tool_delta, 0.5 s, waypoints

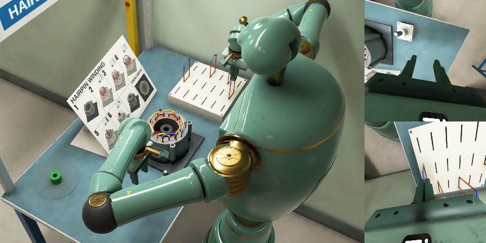R 233 1176 1307, 0 100 0, -88 0 48, 2. L -115 1113 770, 1 100 0, -49 0 -87, 44. Base. Camera 1334, 1 74 67, 100 -2 0

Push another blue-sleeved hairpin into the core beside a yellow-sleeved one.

R500500474500500500498 B500500500
